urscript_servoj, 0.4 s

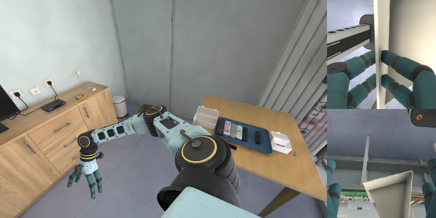R joints 63 46 -85 74 107 -62 -169, 515 -193 1032, -4 50 -87, -100 -8 0, 112, tips 19 -66 131, 19 66 131, -19 66 131, -19 -66 131. L joints 109 39 -124 89 -59 85 43, 441 210 1172, -37 -3 -93, 93 5 -37, 0, tips 19 4 130, 19 -8 131, -19 -8 131, -19 5 130. Torso joints 932. Base. Head -66 36. Camera 89 -80 1649, 33 -74 -58, -91 -41 0
servoj([1.1041, 0.8107, -1.4803, 1.2831, 1.8724, -1.0816, -2.9467]) # right
rq_move(0) # right
set_thumb([0.019, -0.066, 0.131]) # right
set_index([0.019, 0.066, 0.131]) # right
set_middle([-0.019, 0.066, 0.131]) # right
set_ring([-0.019, -0.066, 0.131]) # right
servoj([1.8963, 0.6836, -2.1577, 1.5575, -1.0265, 1.4753, 0.7422]) # left
rq_move(255) # left
set_thumb([0.019, 0.004, 0.130]) # left
set_index([0.019, -0.008, 0.131]) # left
set_middle([-0.019, -0.008, 0.131]) # left
set_ring([-0.019, 0.005, 0.130]) # left
set_torso([0.932])
set_base([0.000, 0.000, 0.0000])
set_head([-1.1483, 0.6198])

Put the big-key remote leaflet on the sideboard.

servoj([1.1036, 0.8104, -1.4800, 1.2816, 1.8733, -1.0820, -2.9484]) # right
servoj([1.8966, 0.6819, -2.1569, 1.5557, -1.0249, 1.4776, 0.7423]) # left
set_thumb([0.019, -0.013, 0.121]) # left
set_index([0.019, 0.022, 0.111]) # left
set_middle([-0.019, 0.023, 0.109]) # left
set_ring([-0.019, -0.019, 0.115]) # left
set_base([0.077, -0.014, -0.0180])
